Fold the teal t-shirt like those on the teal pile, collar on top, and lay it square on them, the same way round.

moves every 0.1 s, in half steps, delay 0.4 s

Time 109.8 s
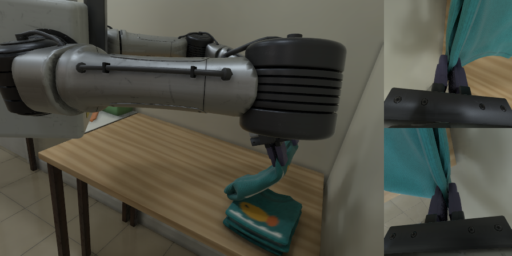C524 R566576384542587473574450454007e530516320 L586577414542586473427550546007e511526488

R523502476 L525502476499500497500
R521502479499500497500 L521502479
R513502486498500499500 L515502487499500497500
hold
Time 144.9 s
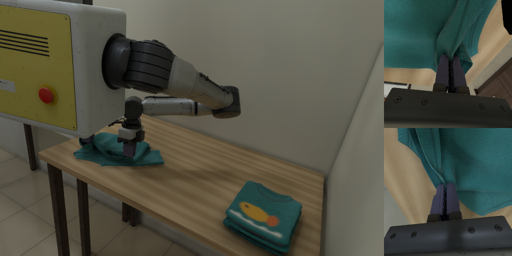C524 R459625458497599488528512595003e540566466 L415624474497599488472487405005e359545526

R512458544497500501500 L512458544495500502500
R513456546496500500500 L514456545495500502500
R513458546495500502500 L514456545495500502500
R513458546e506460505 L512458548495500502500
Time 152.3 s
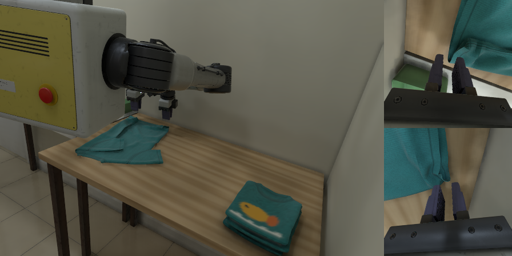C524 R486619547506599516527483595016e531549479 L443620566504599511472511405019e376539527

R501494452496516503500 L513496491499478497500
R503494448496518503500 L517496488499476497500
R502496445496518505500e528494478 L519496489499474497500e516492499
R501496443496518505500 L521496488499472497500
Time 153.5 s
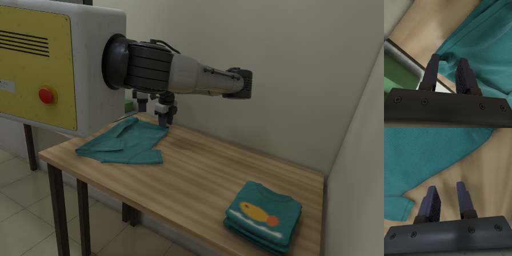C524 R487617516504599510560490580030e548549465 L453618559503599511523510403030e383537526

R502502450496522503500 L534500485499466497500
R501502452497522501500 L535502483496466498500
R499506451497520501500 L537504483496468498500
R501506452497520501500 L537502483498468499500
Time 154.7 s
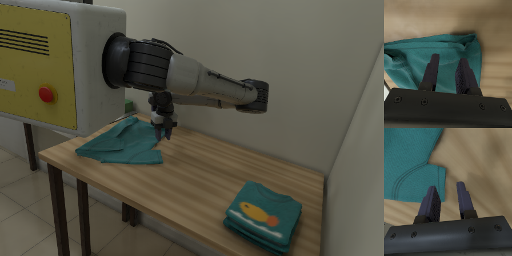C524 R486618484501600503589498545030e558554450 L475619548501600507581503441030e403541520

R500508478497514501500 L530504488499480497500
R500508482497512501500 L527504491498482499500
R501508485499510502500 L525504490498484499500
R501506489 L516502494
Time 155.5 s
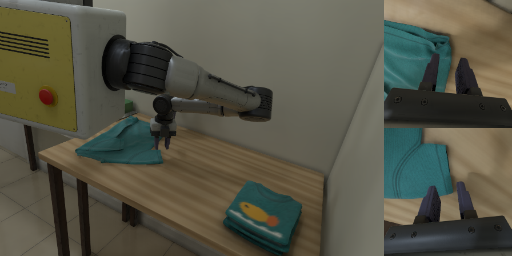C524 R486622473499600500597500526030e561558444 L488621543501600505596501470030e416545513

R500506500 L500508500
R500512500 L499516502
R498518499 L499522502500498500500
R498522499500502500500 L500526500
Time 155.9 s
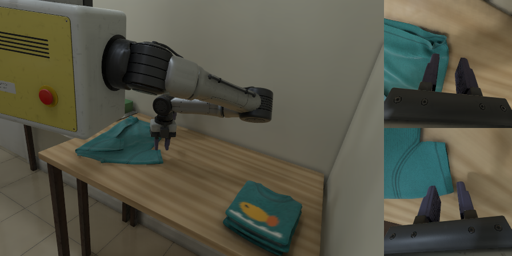C524 R486623473499600500597501525030e561559443 L489621543501600505596501471030e417545513

R498524499 L500528500
R498524499e495506502 L498530499
R498522499 L497528501499500502500
R498522499500502500500 L497526501
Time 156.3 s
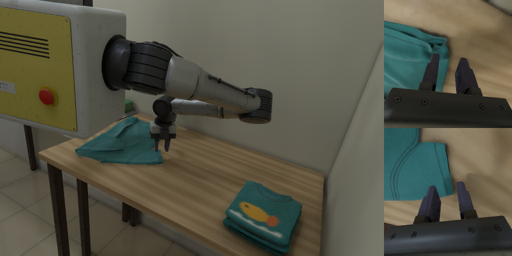C524 R486625473499600500597500525030e560560443 L489624543501600505596501472030e417548512

R499520497 L497524501
R499514497 L497518501498500499500
R500508500 L500512500
L502504501
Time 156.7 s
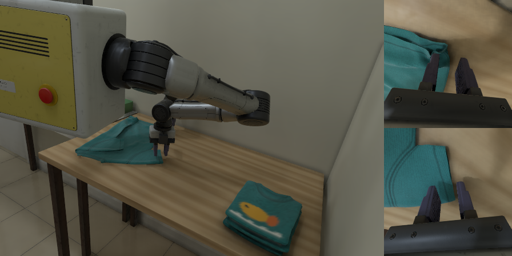C524 R486630473500600500597500524030e559562444 L489630543501600505596501472030e419552509

hold
hold
hold
R500502500 L500502500
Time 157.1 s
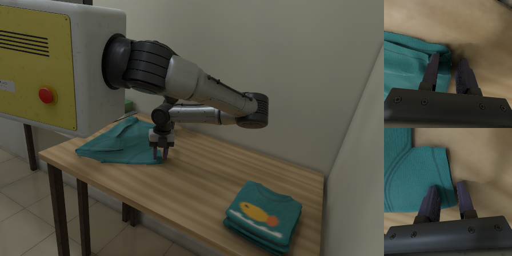C524 R486633472499600500597501523030e559564443 L488634543500600504596501472030e420555508

R500504500 L500504500
R500506500 L500506500
R500506500 L500508500
R500506500 L500508500
R500506500 L500506500
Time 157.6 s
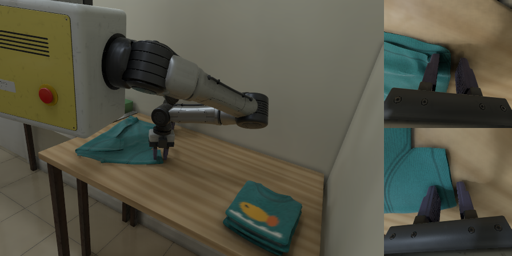C524 R486633472499600500597500523030e559564443 L488634543501600504596501472030e420555508

R500506500
R500506500498500499496 L498506499500500500496
hold
R500504500501502498493 L498506499501500498493
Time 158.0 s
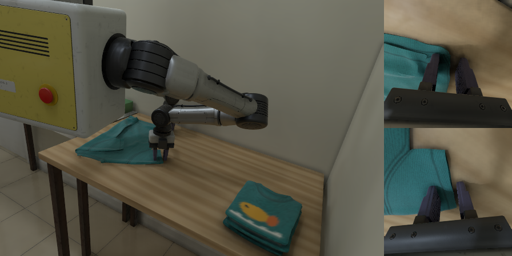C524 R486634472499600500597501523030e558564443 L488635543500600504596501472030e421556507

R498504499 L497506501
R496504498501500498489 L496506500500500500496
R496504498 L496506500
R495504497500500500496 L496506500500500500495
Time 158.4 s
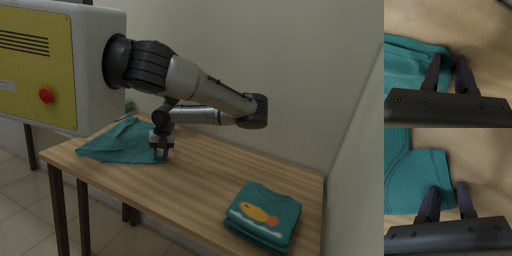C524 R486634472499600499597501523030e558564443 L488635543500600504596501472023e421556507

L493506501
R495506497500500500496 L494506499501500498497
R493506497 L491506500
R493504497500500500497 L491506500500500500497
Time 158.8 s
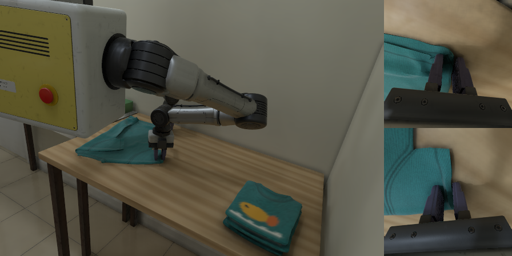C524 R485634472500600500597500523015e558565444 L488635544500600504596501472015e421556507

R491504496 L491506500
R493506497501500498497 L491506500500500500497
R493506497 L491506500
R493504497 L490506502
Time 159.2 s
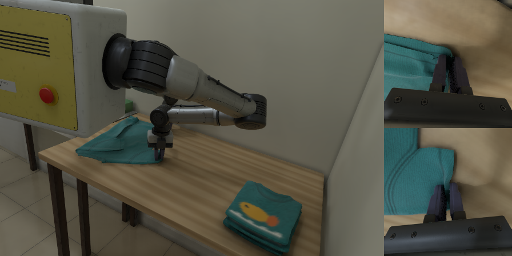C524 R484634472499600500597501523006e558565444 L487635544501600504596501472008e419556508

R493504497 L491508500
R493506497 L489506499
R493506497 L492506498500500500490
hold
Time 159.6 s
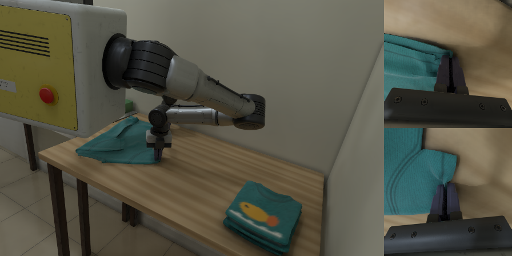C524 R483634472500600500597500523004e557566445 L486635544501600504596501472003e418556509

hold
L496508500
hold
hold
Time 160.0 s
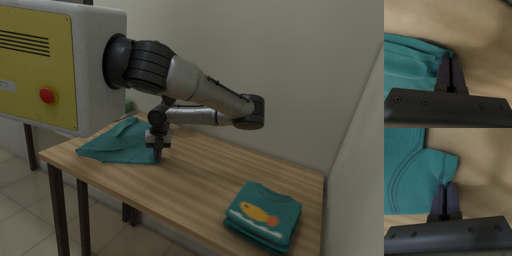C524 R482634472500600500597500523004e556566445 L485635544501600504596500472003e417555510

hold
R489494499497504501500 L491502500500502500500
R481482502497508501500 L488498501
R477472507500510500500 L486494502
R479468507500512500500 L489490504
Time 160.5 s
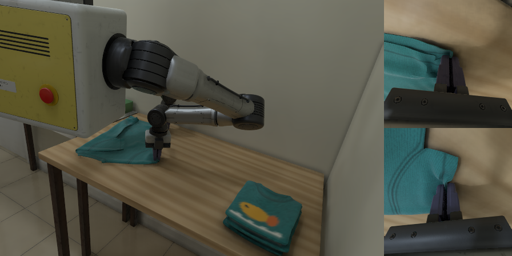C524 R482634472500600500597500523004e556566446 L485635545501600504596500472003e417556510

R479468507500512500500 L492486503
R477470507500512500500 L491486500
R474472507500514500500 L488488503
R473472509500514500500 L487488505
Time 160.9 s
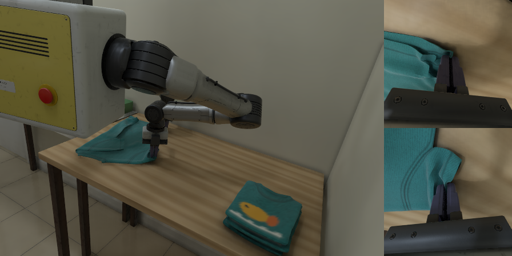C524 R479630473500600499598500518003e555566448 L483634545501600504596500472003e415555511

R471472508498514499500 L489488504
R471474508500516500500 L489488504
R470476508500516500500 L489490504
R470476508500516500500 L487490505
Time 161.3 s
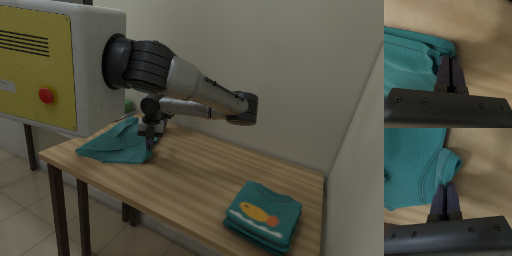C524 R474624474499600499600501508003e552566452 L481632545501600504596500472003e412552514

R469476509499518497500 L487490505
R468478511499518497500e470498534 L487488505
R466478510495518496500 L488490503498500495500
R466478510493518492500 L485490504498500490500
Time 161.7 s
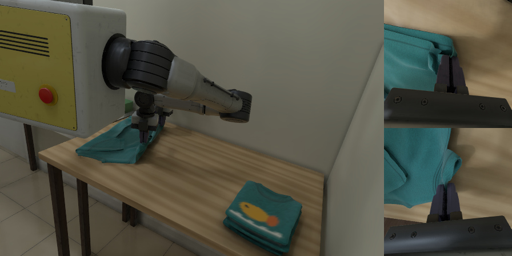C524 R468618476500600499600500497003e548566457 L479629546501600504596500472003e409550516

R463480511493518492500 L484492506496500489500
R463486511493518492500 L484492506496500489500
R467496508492520489500 L488496503496500489500
R467504508492520489500 L486500502496502489500
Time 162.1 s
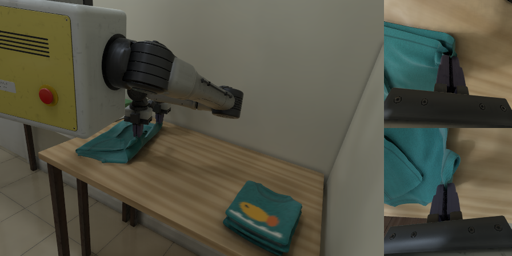C524 R461613478502600497599497484003e542566464 L476627547503600503596498472003e405548518

R464512509494518490500 L485506504496502489500e471500508
R466518510494516490500e455496529 L485508504496500489500
R467520508494518488500e456482532 L487506505496500489500
R468520511496518489500 L487506505497500488500
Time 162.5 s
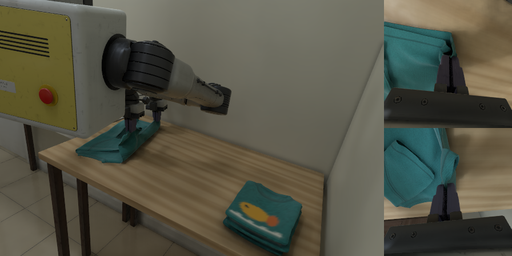C524 R453611480508599490595489471003e532567472 L473625548510599501595490472003e398547521

R469522509495516491500 L487508505496500489500
R468524507494516490500 L486510502498500490500
R470520508496516489500e456496521 L488508503498500490500
R471518508496516489500e457482526 L488506506498500490500
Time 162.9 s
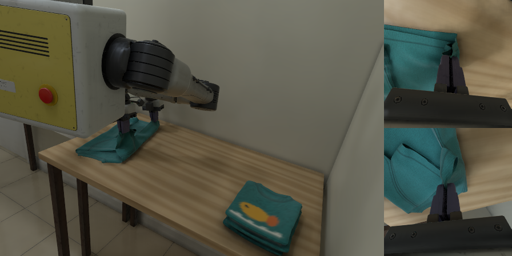C524 R446615483514598484590481460003e522566478 L470626549518598498594482471003e392548523

R473518509496514489500 L488506506497500492500
R472518507496514489500 L489506504497500492500
R473518505497514492500 L488508501497500492500
R474516507497512492500 L488506501497500492500
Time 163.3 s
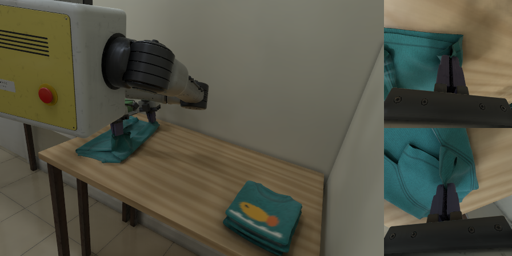C524 R440619484519596479583473451003e513568482 L467628549525597497593475472003e386550524

R476516508497512492500 L492506503497500492500
R479514507498512490500 L491506505497500492500
R482514505500510491500 L492506503499500493500
R482512505499508493500 L493504501499500493500
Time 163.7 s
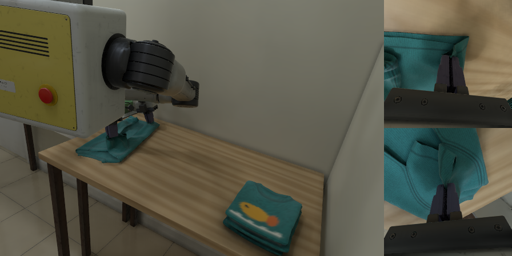C524 R434623486523594474575466444003e505568485 L465630550530595495591469472003e382552524

R489508504
hold
hold
hold
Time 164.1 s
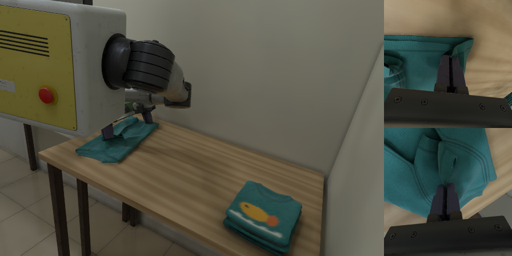C524 R430626488527592471568460439003e497570486 L463631551535593493589464473003e378554524

hold
R497500501499502497500e492488507 L497500501499500497500
R495502502495502496500e484480510 L497500501497500492500
R492502503494500495500 L496502500495500487500
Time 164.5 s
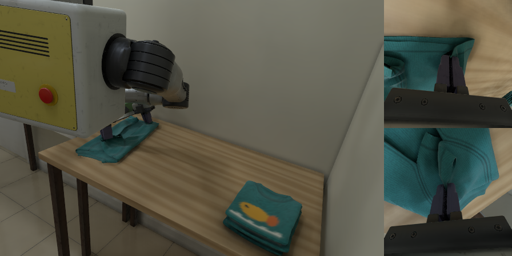C524 R429627488528591470567459438003e495571486 L463631551536593493589463473003e377555524

R490504502495500493500e476486508 L496502500496500485500
R490504502493502492500 L493504501494502484500
R490504502493502492500 L495500502494502484500
R490504502493502492500e471496504 L495502502494500484500
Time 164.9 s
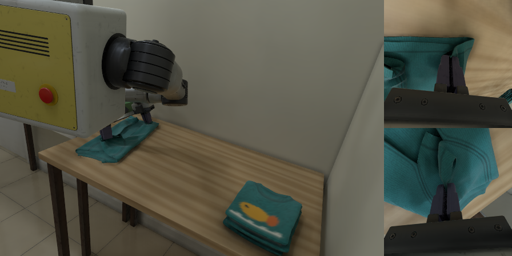C524 R428627488529590468566457439003e494569487 L463631551540591492588460473003e376555524

R490504502494500490500 L495500502495500482500
R489502504494500490500e470486508 L495502502495500482500
R490504502493502492500 L495502502496500485500
R492502503494502495500e478492505 L497502501495500487500
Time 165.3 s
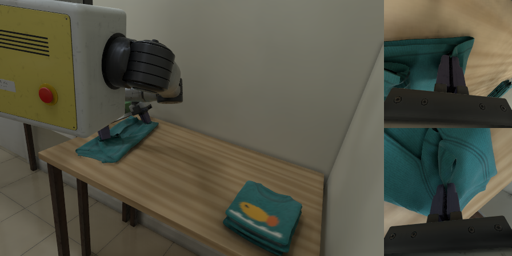C524 R426628489534587463563450441003e489567488 L462631551549586488582449474003e371560523

R495502502495500496500 L497500501496500489500
R497500501497500496500
hold
hold
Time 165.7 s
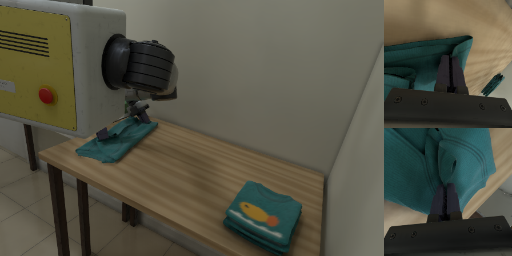C524 R424629489539583459559444443003e483566489 L461632552559580485576439476003e367565521

hold
hold
R499500502500500500514 L500498500500500500514
R499498502500500500513
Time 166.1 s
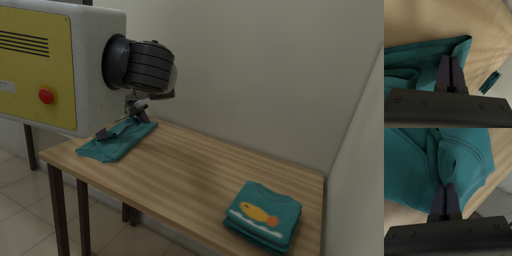C524 R423629489540581457558441444003e480565490 L460632552562577484574437477003e365567521

R499498502502500501500 L500498500
L498498499
L497498501502500501500
R499498502502498501500 L497498501
R496498505503498504500 L496498503500500504500
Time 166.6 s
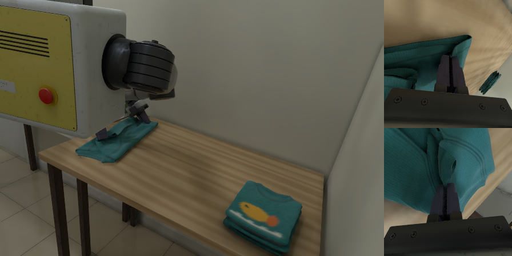C524 R423629490540581457558442444003e480565490 L461631552561577484574437477003e365566521

R492500507505500504500 L494498504501498507500
R491502509506500505500 L492498503503500508500
R489500510507500508500 L489500504503500508500
R486500511507500508500 L488502503503500508500
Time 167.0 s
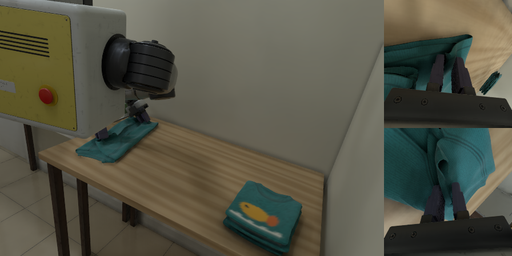C524 R423628490540582458559443443016e481565490 L460631552561578485574437477017e365566521

R488500512506500505500 L488500503503500508500
R489500513506500505500 L488498501501500507500
R493500510507500508500 L489498504501500507500e502482505
R497498507508498511500 L492498503505504509500
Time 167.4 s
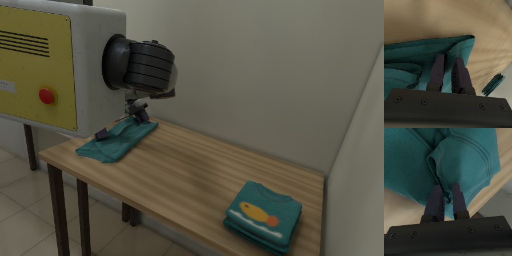C524 R421628491536585462561447441016e481564490 L458631552557581486578442476017e365564522

R499496506508494511500 L494494504507506512500
R500490504509490513500 L493492501509510513500
R500486504509490513500 L490486502508510515500
R502480505509490513500 L492480503508510515500
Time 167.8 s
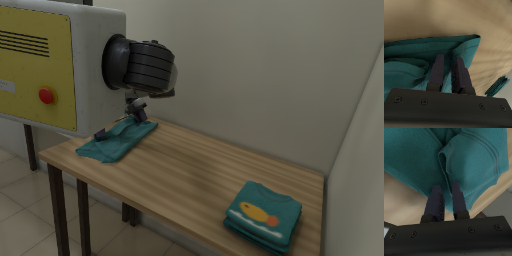C524 R419628494532588466564453439016e481564490 L456631553552584487581446475017e364561523

R502476505510490516500 L494476504508510515500
R503470504510488516500 L494474504511512514500
R504468502509490513500 L493470501509512513500
R504464502509490513500 L493468501508510515500
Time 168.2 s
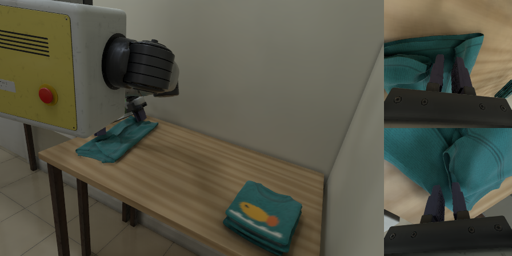C524 R419627495526593474571463440016e485562491 L454629553544589490583455468017e366556524

R506466501509490513500 L494468504508510515500
R506478501 L499480502
R503492499501498503500
hold
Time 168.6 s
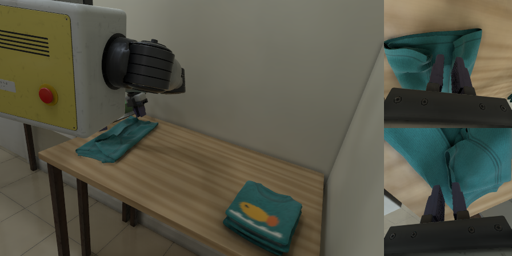C524 R420621496518597483579475444016e491558491 L453624554534594493584466458017e367550526

L498500499
L500498500
R500490500e499484502 L502488501e502482501
R500474500e499468502 L500474500e502466501
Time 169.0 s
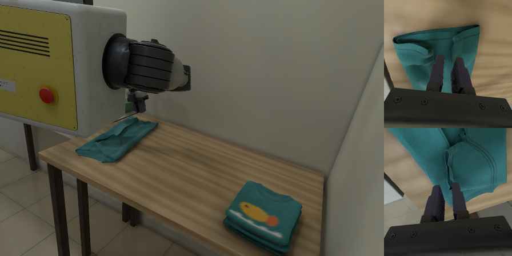C524 R421616496513598488583483446016e495556491 L452619554527596495584474453017e368546526

R499460502e500458500 L499460502e502456501
R501458503e500458500 L499458502e500458500
R500468500e500466500 L500468500e500468500
R501484498 L501484498
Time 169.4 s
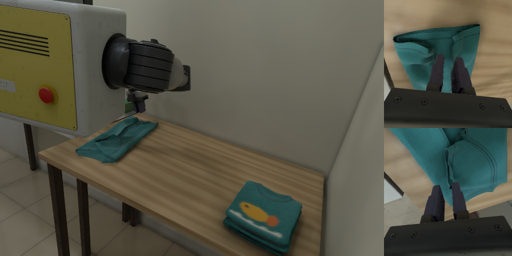C524 R420615496512598487583483446016e495555492 L452619554527596495584474453017e368544526

hold
hold
R512498508499492502518 L495498502502506501518
R523498518501486503500 L488500506504512502500
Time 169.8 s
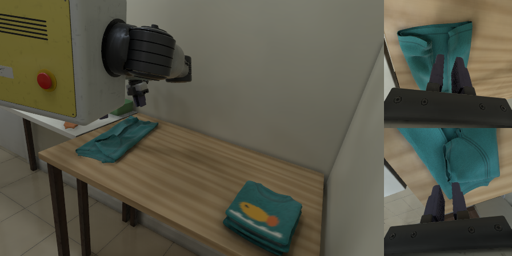C524 R420607496512598487583483446016e495546492 L452610555527596495584474453017e369536526

R532500522501482503500 L488500507504514502500
R534502521501480503500 L486500506503514504500
R534502521499478502500 L483500507503516504500
R535500524499476502500 L483502507503518504500
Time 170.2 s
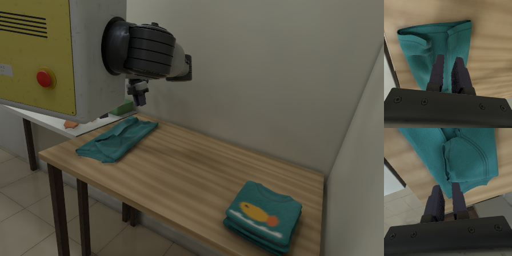C524 R421607496512598487584483448016e496546492 L451610554527596495584474452017e368535526

R536500526501474503500 L483502507504520502500
R538502527500474504500 L485502508504520502500
R540502528500472504500 L483502507505520504500
R541502531501472503500 L483502507505522504500
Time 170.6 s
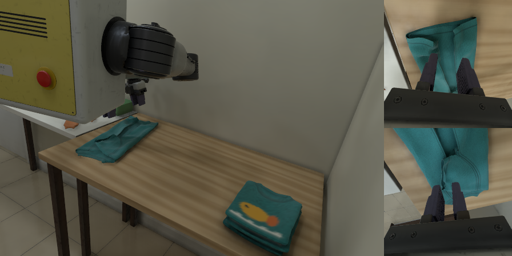C524 R428607500512599489591485461021e502544491 L448610556525597495578477442035e367535526

R541502531501470503500 L482502509505522504500
R538502532500468504500e528486493 L482504509505522504500
R538504532500468504500 L483504507505524504500
R537504534500468504500 L485504508505526504500
